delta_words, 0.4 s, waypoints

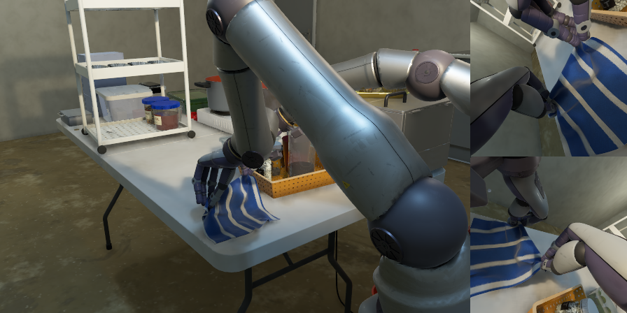R 19 377 1004, -18 97 15, -98 -19 9, 0, tips 17 42 138, 23 55 138, 5 53 139, -12 53 134. L -74 415 902, -31 95 -9, 55 10 -83, 0, tips 17 -43 138, 23 -57 139, 6 -55 139, -12 -53 134. Camera 481, -1 32 95, 100 3 0

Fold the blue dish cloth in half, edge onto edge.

R left 16 down 30 away 22 tipaway 2 cw 3 tipleft 3t502521493i499488495m500493496r499501500 L left 9 down 9 away 12 tipaway 2 ccw 1 tipright 1 open 1t501480492i499511496m500508496r499499500
